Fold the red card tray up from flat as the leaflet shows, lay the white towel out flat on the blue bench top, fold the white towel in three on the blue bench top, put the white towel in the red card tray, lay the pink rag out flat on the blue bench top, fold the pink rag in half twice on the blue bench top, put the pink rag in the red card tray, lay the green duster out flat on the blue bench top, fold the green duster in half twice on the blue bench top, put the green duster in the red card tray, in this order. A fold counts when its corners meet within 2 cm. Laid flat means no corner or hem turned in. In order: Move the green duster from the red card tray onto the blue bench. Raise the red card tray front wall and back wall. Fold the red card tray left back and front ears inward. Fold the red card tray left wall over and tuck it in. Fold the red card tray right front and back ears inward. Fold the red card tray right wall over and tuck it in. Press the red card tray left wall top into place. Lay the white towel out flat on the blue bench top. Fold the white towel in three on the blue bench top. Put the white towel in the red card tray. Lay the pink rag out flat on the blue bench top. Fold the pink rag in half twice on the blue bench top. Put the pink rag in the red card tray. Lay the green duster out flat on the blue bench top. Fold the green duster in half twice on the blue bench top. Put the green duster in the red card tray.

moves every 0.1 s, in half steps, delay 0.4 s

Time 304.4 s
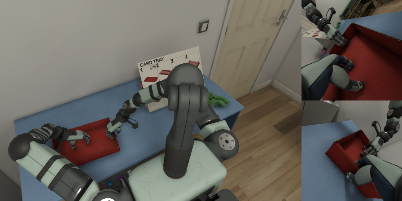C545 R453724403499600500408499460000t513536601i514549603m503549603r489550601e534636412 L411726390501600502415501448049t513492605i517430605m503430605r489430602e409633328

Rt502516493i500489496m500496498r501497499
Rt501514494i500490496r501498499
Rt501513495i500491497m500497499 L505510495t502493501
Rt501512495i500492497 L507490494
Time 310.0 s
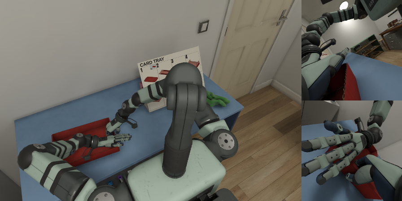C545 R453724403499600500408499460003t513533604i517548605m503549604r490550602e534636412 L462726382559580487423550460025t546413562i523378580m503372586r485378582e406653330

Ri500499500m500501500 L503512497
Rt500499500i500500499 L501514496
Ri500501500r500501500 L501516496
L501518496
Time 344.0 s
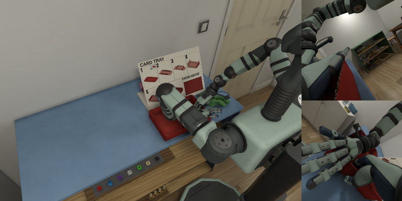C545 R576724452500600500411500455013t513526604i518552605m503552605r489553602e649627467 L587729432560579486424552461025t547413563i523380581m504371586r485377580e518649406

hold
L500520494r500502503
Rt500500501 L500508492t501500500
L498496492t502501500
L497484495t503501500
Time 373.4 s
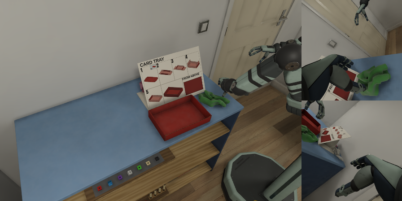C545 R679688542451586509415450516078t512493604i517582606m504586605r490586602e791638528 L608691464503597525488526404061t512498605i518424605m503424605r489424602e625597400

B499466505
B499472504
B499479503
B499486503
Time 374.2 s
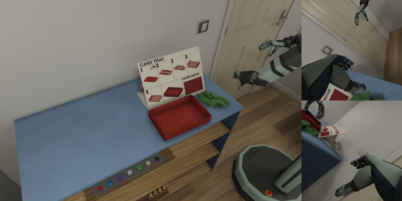C545 R699688558450586507415450513078t512493604i517582606m504586605r490586602e811638548 L631691478503597525491526404061t512498605i518424605m503424605r489424602e650597413

hold
hold
B502499502
B508496508
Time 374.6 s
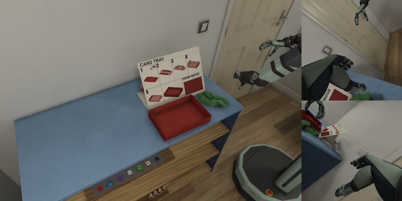C545 R698688557450587507414450513078t512493604i517582606m504586605r490586602e812638548 L630692477503597526491526404061t512498605i518424605m503424605r489424602e650597414

B518491517
B528486527
B536483535
B543480542
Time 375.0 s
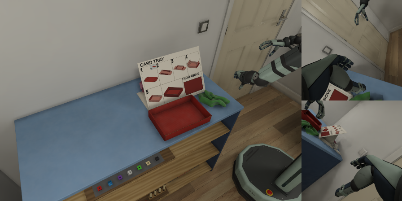C545 R697688558450586507414450512078t512493604i517582606m504586605r490586602e810638550 L630691477502597526492526404061t512498605i518424605m503424605r489424602e650597414

B550477548
B553476551
B556475553
B555475553
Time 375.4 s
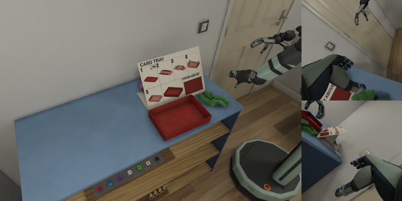C545 R681688569450586502414450503078t512493604i517582606m504586605r490586602e794638572 L622691482500597526502526403061t512498605i518424605m503424605r489424602e649597421

B553476552
B549478547
B544480542
B536483535
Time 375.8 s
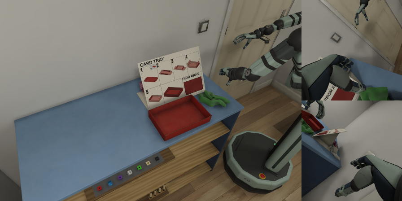C545 R653688582450587494414450489078t512493604i517582606m504586605r490586602e764638604 L609691487496597525517526405061t512498605i518424605m503424605r489424602e645597431

B527487527
B518491518
B508496508
hold
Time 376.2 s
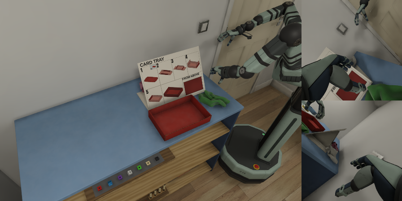C545 R629688590452587487416450478078t512493604i517582606m504586605r490586602e738638625 L598692489493597525529526408061t512498605i518424605m503424605r489424602e642596438

hold
hold
hold
hold
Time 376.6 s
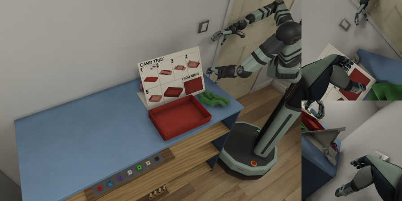C545 R623688590452587485417450476078t512493604i517582606m504586605r490586602e730638630 L595691489492597524532526409061t512498605i518424605m503424605r489424602e641596440

hold
hold
hold
hold
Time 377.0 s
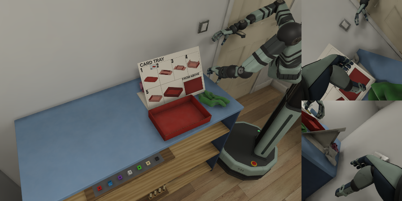C545 R623688590452587486417450476078t512493604i517582606m504586605r490586602e730638629 L595692489492597524532526409061t512498605i518424605m503424605r489424602e640597440

R472508488501502496500t500501501i501505499m500499500r500499500
R441516480502502491500t500502501i501503499m499500500
R431518470503502489500t500508501m500498500r500499500
R432516466504502491500t500501500i500503499r500499500
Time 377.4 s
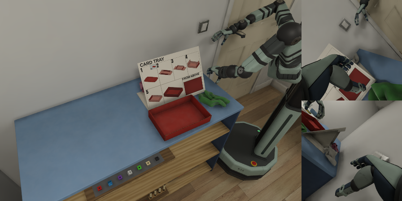C545 R624688590452587486417450476078t512493604i517582606m504586605r490586602e730638630 L596691489492597525532526409061t512498605i518424605m503424605r489424602e640597440

R433514463504502491500t500500499i500501499m500498500r500498500
R432512468502504491500t500506501i500499500m500497500
R431512470502504491500t500499500i500504499m500499500
R431514470504502491500t500500499i500502499m500498500r500499500
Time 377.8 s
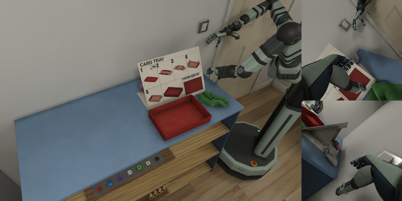C545 R609692585458590488413457476072t512498605i518582606m504584605r490585602e710630625 L595692489492597524532526409061t512498605i518424605m503424605r489424602e640597440

R430514468504502491500t500497499r500499500
R432514466503504489500t500500499r500498500
R434510465502504491500t500503501m500499500
R438510468502502491500t500510501i500497501m500497500e436518450
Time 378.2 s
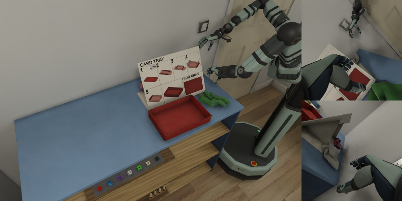C545 R594695578465593491410464477072t512498605i518583606m504582605r490583602e690627616 L595691489492597524532526409061t512498605i518424605m503424605r489424602e641597440

R465506482t500499500i500499500m500499500
Rt500502500m500499500
Rt500495499i500500499m500501500
R505496503
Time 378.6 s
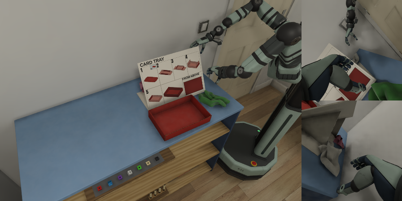C545 R579699571473596493407472478068t512500605i518582606m504581605r490581602e675628605 L595692489492597525532526409061t512498605i518424605m503424605r489424602e641596440

R500502500502500500500t500498499i500501499m500499500r500499500
R484520496503498495500t500501500i500501500m500499500
R469538493502494491500i500499500m500498500r500498500
R464546488503490489500t500504500i500497500m500499500
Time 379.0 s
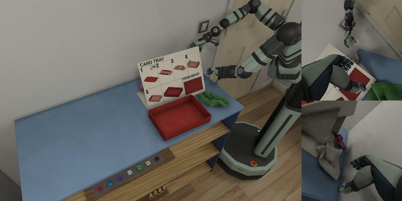C545 R578699570473596493406472478068t512499605i518581606m504580605r490581602e673629604 L596691489492597525532526409061t512498605i518424605m503424605r489424602e640596440

R464546486503490489500t500502500i500498500m500498500r500498500
R466542488503492489500t500501500m500499500r500498500
R471542491503492489500i500498500m500499500
R480540493i500498500
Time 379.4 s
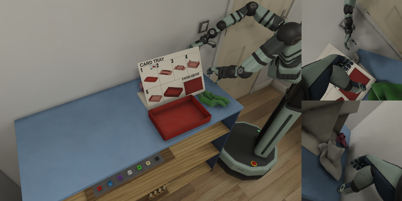C545 R572706569479598494406478474066t512500605i518580605m504579605r490580602e666634598 L595692489492597525532526409061t512498605i518424605m503424605r489424602e640596440

R488538495
R495534497
R500530500
R500526500
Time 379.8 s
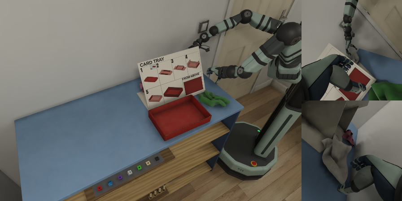C545 R565716566487599495406486468064t513501604i518578605m504578605r490578602e659643589 L595692489492597525532526409061t512498605i518424605m503424605r489424602e640596440

R500524500
R502520500
R504514499
R506512500
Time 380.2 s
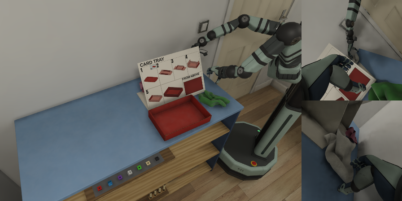C545 R564723566487599496406486468063t513501604i518577605m504578605r490578602e657649587 L595692489492597525532526409061t512498605i518424605m503424605r489424602e641596440

hold
hold
Rt501500500
Rt501502500i500498500m500498500r500498500
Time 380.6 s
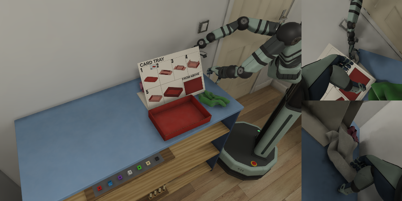C545 R563725565486599496406486468064t512501604i518577605m504578605r490578602e657651586 L596691489492597525532526409061t512498605i518424605m503424605r489424602e640596440

Rt501506500i500495500m500495500r500495500
Ri500495500r500495500
R504510501t501506500i500495500m500495500r500495500
Rt501507500i500495500m500495500r500495500
Ri500495500m500495500r500495500
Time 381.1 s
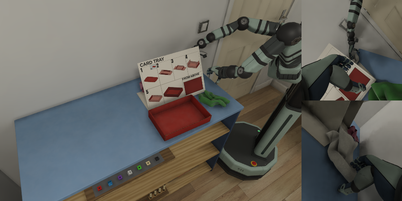C545 R563725565487599496406486468063t512501604i518576605m504577605r490577602e656651586 L595692489492597525532526409061t512498605i518424605m503424605r489424602e640596440

Rt500507501i500495500m500495500r500495500
Rt500507501i500495500m500495500r500495500
Rt500507501i500495500m500495500r500495500
Ri500495500m500495500r500495500
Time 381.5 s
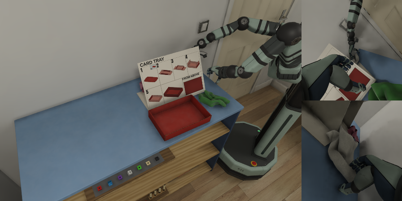C545 R564726566487599496406487468055t512503604i518570605m504571605r490571602e656651586 L596691489492597525532526409061t512498605i518424605m503424605r489424602e640596440

Rt501506500i500495500m500495500r500495500
Ri500495500m500495500r500495500
Ri500495500m500495500r500495500
Rt500507500i500495500m500495500r500495500
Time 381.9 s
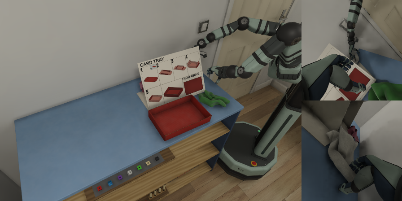C545 R564725566487599496406487468048t512503604i517564605m504565605r490565602e656651586 L596691489492597525532526409061t512498605i518424605m503424605r489424602e640596440

Rt500508500i500495500m500495500r500495500
Ri500495500m500495500r500495500
Ri500495500m500495500r500495500
Rt501508501i500495500m500495500r500495500
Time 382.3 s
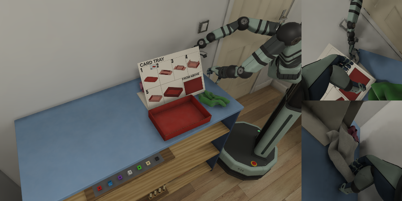C545 R564725566487599496406487468042t512503604i517558605m504559605r490559602e656651586 L596691489492597525532526409061t512498605i518424605m503424605r490424602e640596440

Rt501508501i500495500m500495500r500495500
Ri500495500m500495500r500495500
Ri500494500m500495500r500495500
Ri500494500m500495500r500495500
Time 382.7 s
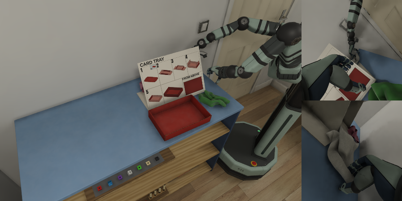C545 R564726566487599496406487468035t512505604i517552605m504553605r490553602e656651586 L596691489492597525532526409061t512498605i518424605m503424605r489424602e640596440

Ri500494500m500495500r500495500
Ri500494499m500494500r500495500
Ri500494498m500494500r500495500
Rt501511500m500495500r500495500
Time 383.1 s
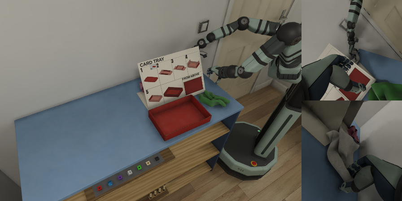C545 R564725566487599496406487468029t512505605i517546606m504547606r490547602e656651586 L596691489492597525532526409061t512498605i518424605m503424605r489424602e640596440

Rt501512499
Rt500514500
Rt500514500
Rt500512500
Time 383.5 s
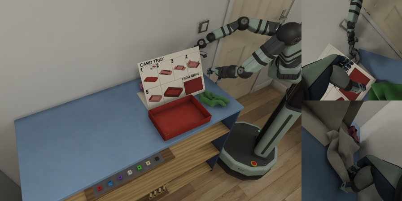C545 R564725566487599496406487468022t512505605i518539604m504540606r490541602e656651586 L596691489492597525532526409061t512498605i518424605m503424605r489424602e640596440

Rt500513499
Rt501512499i500504501
Rt501510499
Rt501508500
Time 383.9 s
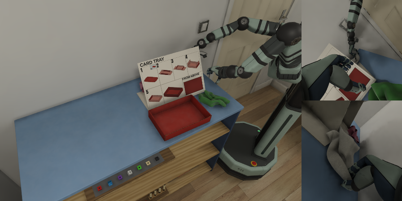C545 R564726566487599496406486468011t512514605i518538604m504538606r490538602e656651586 L596691489492597525532526409061t512498605i518424605m503424605r489424602e640596440

R506502500t500508500i500502501
R510490500t500508499
R512478499t500509499m500498499
R512468499t500509500
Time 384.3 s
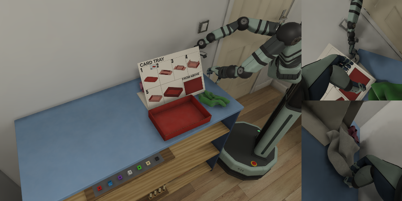C545 R563726566487599496406486468004t512523605i518541605m504539606r490538602e656651586 L595691489492597525532526409061t512498605i518424605m503424605r489424602e640596440

R516464500t500507500
R523456502t501508497i500495498m500497498
R531452507t502524489i498484493m501492495e521464526
R533452510t505537479i497477488m501488492
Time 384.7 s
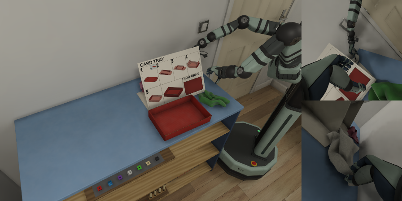C545 R565723565487599496406486468000t513529605i518544606m504539606r490538602e658647588 L595692489492597525532526409061t512498605i518424605m503424605r489424602e640596440

R533456510t506542474i496475486m501487492
R533454506
R528464503
R515480502
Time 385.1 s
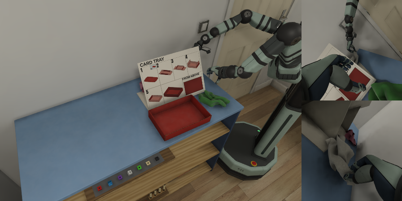C545 R570714566486599496406486468000t513530605i519542605m504539606r490538602e663638594 L595692489492597525532526409061t512498605i518424605m503424605r489424602e641597440

hold
hold
hold
hold
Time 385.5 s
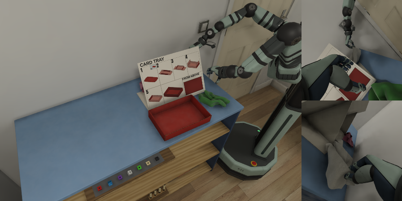C545 R575706567486599496406485468000t513532605i518542605m504539606r490538602e667631597 L595691489492597525532526409061t512498605i518424605m503424605r489424602e641597440

hold
hold
hold
hold
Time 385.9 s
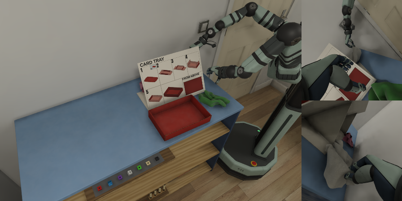C545 R575706567487599496406486468000t513532605i518542605m504539606r490538602e667631597 L595692489492597525532526409061t512498605i518424605m503424605r489424602e641597440

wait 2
R508478498499502504500
R514456497498506509500
R516446498497510511500
R517448496497510511500
R516452496497508511500
R514454497497508511500e520484516
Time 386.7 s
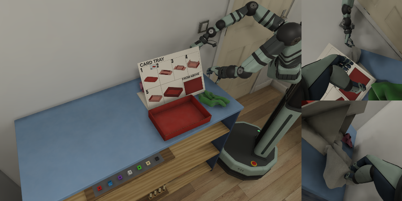C545 R576701567483598495406483470000t513532605i518542605m504539606r490538602e669628598 L595692489492597525532526409061t512498605i518424605m503424605r489424602e641597440

R514450497497510511500
R514448499497510511500
R516444496497508511500
R515442494499506513500
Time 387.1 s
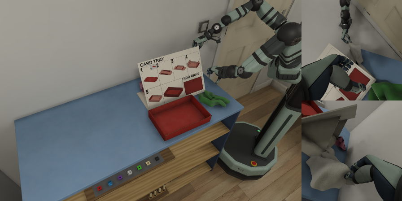C545 R579690566475597494406474478000t513532605i518542605m504539606r490538602e675623601 L595691489492597525532526409061t512498605i518424605m503424605r489424602e641597440

R513442495499504513500
R511442495499504513500
R511442495497506513500
R511440493497506513500
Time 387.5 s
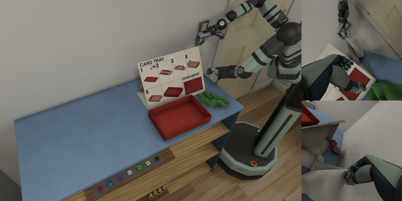C545 R581678565466594494408465484000t512532605i518542605m504539606r490538602e680617602 L595692489492597525532526409061t512498605i518424605m503424605r489424602e641596440

R511438493499506513500
R511438493499506513500
R511438495497504513500e519486501
R512442497499504513500
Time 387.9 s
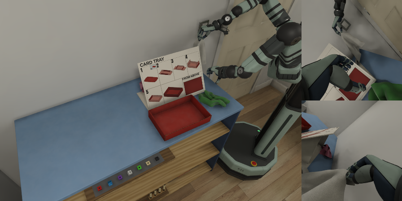C545 R582666564456590494411456488000t512532605i518542605m504539606r490538602e685612602 L595692489492597525532526409061t512498605i518424605m503424605r489424602e640596440

R508464500
hold
R502498500
hold
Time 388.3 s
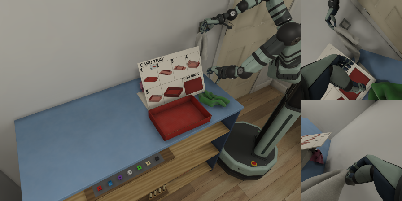C545 R584652562448585495415448492000t513532605i518542605m504539606r490538602e690607601 L595692489492597525532526409061t512498605i518424605m503424605r489424602e640596440

hold
hold
hold
hold
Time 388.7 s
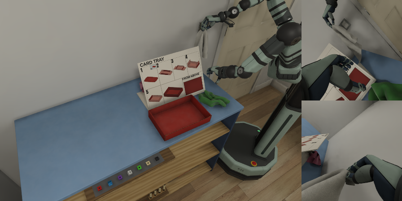C545 R584651562447585496415447492000t513532605i518542605m504539606r490538602e691607601 L595692489492597525532526409061t512498605i518424605m503424605r489424602e640596440

hold
hold
hold
hold
